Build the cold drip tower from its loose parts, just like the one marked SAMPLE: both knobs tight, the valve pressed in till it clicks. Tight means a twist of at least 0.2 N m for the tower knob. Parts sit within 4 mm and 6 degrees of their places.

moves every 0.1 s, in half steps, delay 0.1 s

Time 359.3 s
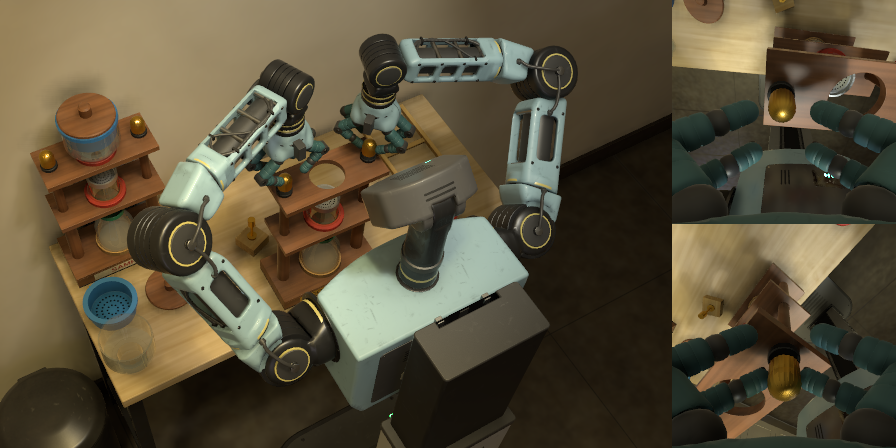C556 R531831516501600500594499466034t519475610i519525610m481518606r481482606e604795530 L493821491501600500582499557034t519525610i519475609m481475609r481525609e455775425

Rm500498498r500502498
Rm500499499r500501499
Rm500500501r500499500
R499500495500492500500m500501501r500498501 L501506498
R495500488500478500500m500502502r500498502 L499518497499500502500
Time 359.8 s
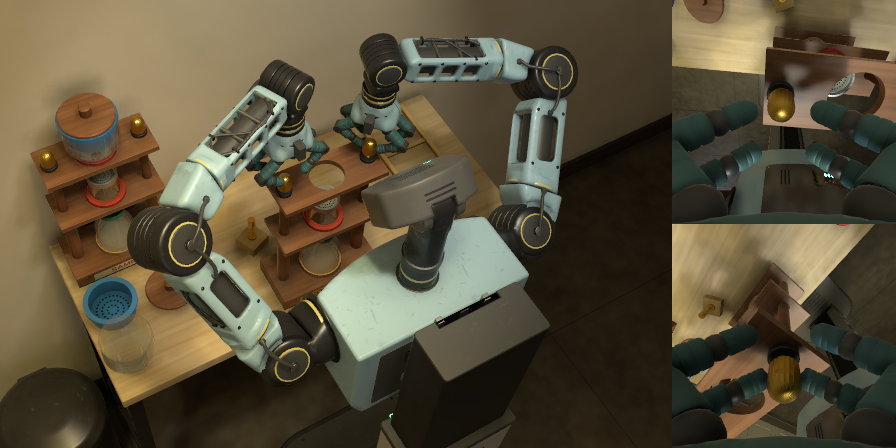C556 R531831516500600500594499466034t519475610i519525610m481519606r481481606e604795530 L493821491501600500582499557034t519525610i519475609m481475609r481525609e455775425

R493500484502466501500m500503502r500497502e490500501 L499532497
R490500481500458500500m500505503r500496503e487500502 L498540499
R494500478500454500500r500496502e487500502 L498542499
R495500476500452500500r500497502e488504505 L498542496
R498500480500460500500m500502501r500498501e491504504 L498534496
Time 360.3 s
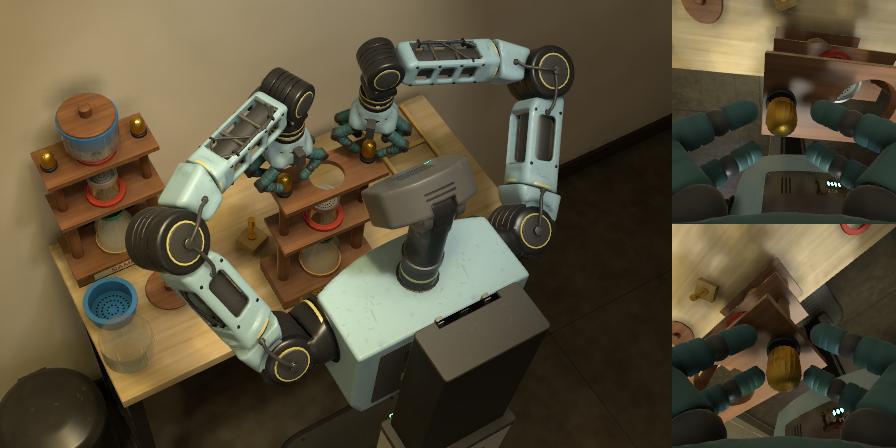C556 R530831514500600500599500486034t519475610i519525610m481523609r481477609e602795530 L493827491500600500582500557034t519525610i519475609m481475609r481525609e454776425

R499500486500474500500 L499522497
hold
hold
hold
hold
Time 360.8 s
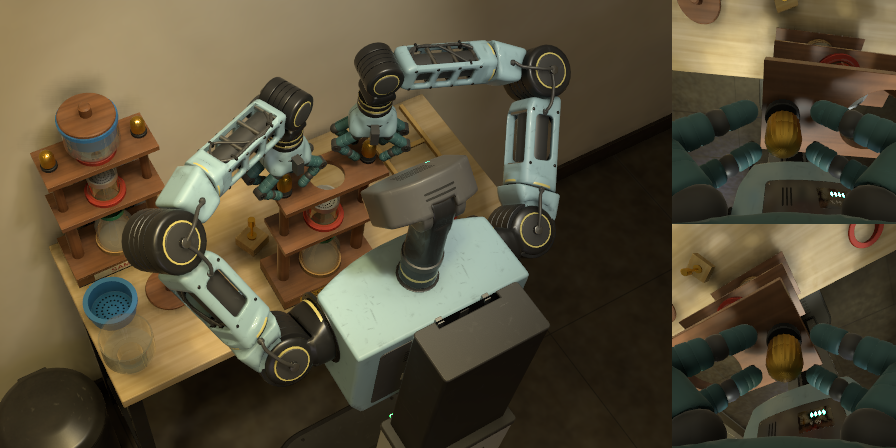C556 R530831511501600500600499504034t519475610i519525610m481525610r481475609e601796530 L492831491500600500582500557034t519525610i519475609m481475609r481525609e452777426

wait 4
R499500497
hold
hold
hold
Rt500505499i500496499m500496499r500505499 Lt500496500i500505500m500505500r500495500
hold
Rt500505500i500496500m500496500r500505500 Lt500496500i500505500m500505500r500495500
Rt500505500i500495500m500495500r500505500 Lt500494500i500505500m500505500r500495500
Rt500505500i500495500m500495500r500505500 Li500505500m500505500r500495500
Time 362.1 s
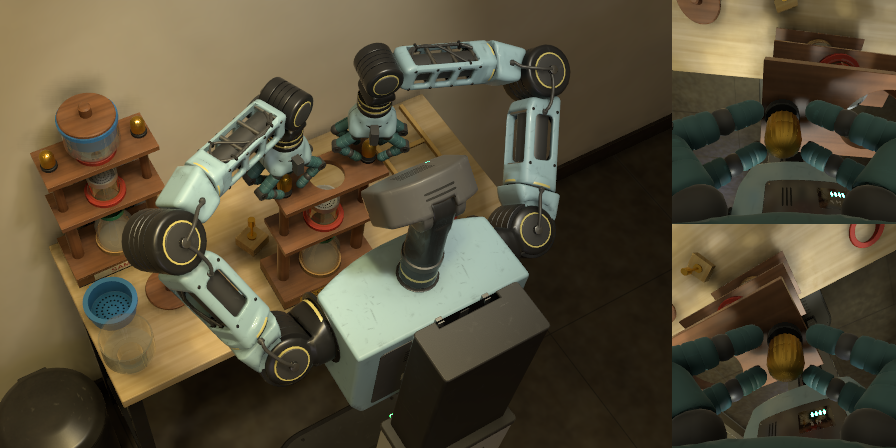C556 R529831511500600500600500504026t519479609i519522609m481522609r481479609e600796530 L492831491500600500582500557026t519521610i519479609m481479609r481521609e452777426

Rt500505500i500495500m500495500r500505500 Lt500494500i500505500m500505500r500495500
Rt500505500i500495500m500495500r500505500 Lt500494500i500505500m500505500r500495500
Rt500505500i500495500m500495500r500505500 Lt500494500i500505500m500505500r500495500
Rt500505500i500495500m500495500r500505500 Lt500494500i500505500m500505500r500495500
Rt500505500i500495500m500495500r500505500 Lt500494500i500505500m500505500r500495500
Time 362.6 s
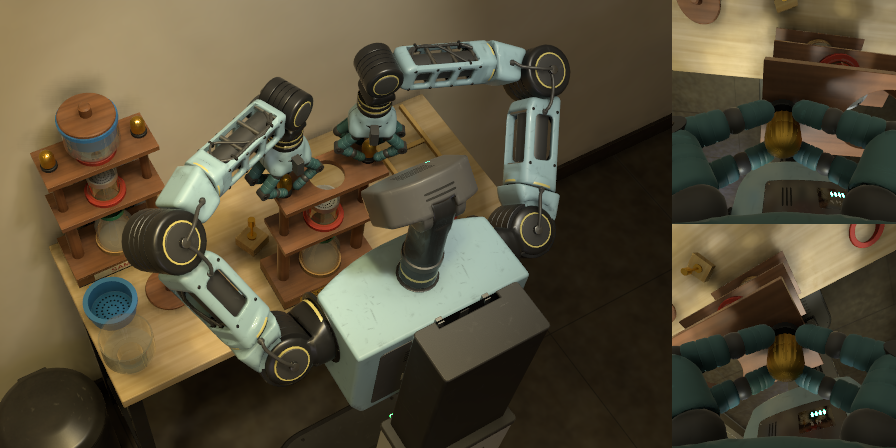C556 R529831511500600500600500504011t519487609i519515609m481515609r481486609e600796530 L492831491500600500582500557010t519512610i519486609m481487609r481514609e452777426

Rt500505500i500495500m500495500r500505500 Lt500494500i500505500m500505500r500495500
Rt500505500i500495500m500495500r500505500 Li500505500m500505500r500495500
Rt500504500i500495500m500495500r500505500 Lt500497499i500505500m500505500r500495500
Rt500501500i500499500m500499500r500501500 Lt500498498i500502498m500502498r500498498
Rt500503498i500495496m500495497r500504497 Lt500496496i500506495m500505495r500495495
